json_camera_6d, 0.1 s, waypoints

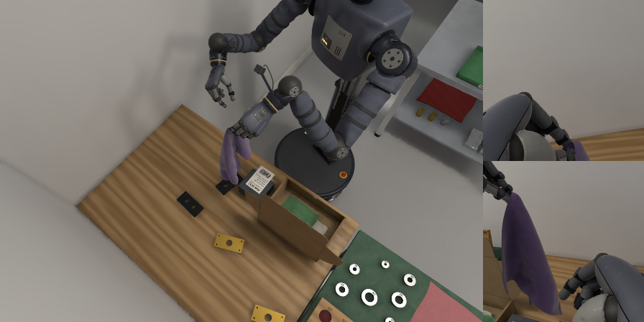R -52 -227 1230, 48 79 38, -63 62 -48, 18, tips 15 23 124, 15 70 126, 7 44 74, -10 40 66, -22 39 60. L -27 -100 1040, -59 34 74, 45 -62 64, 0, tips 15 -40 125, 17 -53 126, 7 -45 63, -10 -43 56, -22 -42 51. Base. Camera 1386, -5 -44 -89
{"right": {"position": [-0.052, -0.227, 1.230], "rotation": [0.611, 0.013, -0.792, -0.629, 0.616, -0.475], "gripper": 0.018, "thumb": [0.015, 0.023, 0.124], "index": [0.015, 0.070, 0.126], "middle": [0.007, 0.044, 0.074], "ring": [-0.010, 0.040, 0.066], "little": [-0.022, 0.039, 0.060]}, "left": {"position": [-0.027, -0.100, 1.040], "rotation": [-0.671, -0.711, -0.213, 0.452, -0.619, 0.643], "gripper": 0.000, "thumb": [0.015, -0.040, 0.125], "index": [0.017, -0.053, 0.126], "middle": [0.007, -0.045, 0.063], "ring": [-0.010, -0.043, 0.056], "little": [-0.022, -0.042, 0.051]}, "base": [0.000, 0.000, 0.000]}

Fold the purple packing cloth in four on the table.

{"right": {"position": [-0.060, -0.227, 1.244], "rotation": [0.558, 0.001, -0.830, -0.628, 0.654, -0.422], "gripper": 0.018, "thumb": [0.015, 0.023, 0.124], "index": [0.015, 0.070, 0.126], "middle": [0.007, 0.044, 0.075], "ring": [-0.010, 0.040, 0.066], "little": [-0.021, 0.039, 0.059]}, "left": {"position": [-0.019, -0.101, 1.040], "rotation": [-0.703, -0.672, -0.233, 0.386, -0.636, 0.668], "gripper": 0.001, "thumb": [0.017, -0.058, 0.118], "index": [0.019, -0.034, 0.118], "middle": [0.007, -0.045, 0.063], "ring": [-0.010, -0.043, 0.056], "little": [-0.021, -0.041, 0.052]}, "base": [0.000, 0.000, 0.000]}
